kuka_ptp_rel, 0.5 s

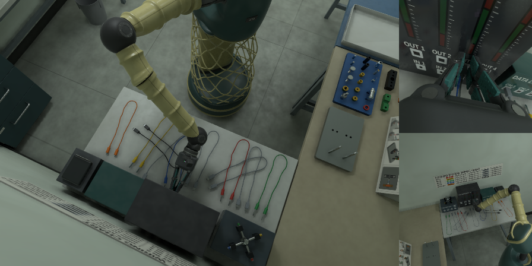R joints 127 52 20 104 22 67 128, 841 -612 113, 68 -65 -32, -69 -72 0, 15. Torso joints 630. Base. Camera 983 -580 1175, -30 13 -95, 34 94 2

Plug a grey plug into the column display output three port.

PTP_REL {A1 0.20, A2 0.15, A3 -0.05, A4 0.19, A5 0.12, A6 -0.24, A7 -0.18}
GRIP(29.1)
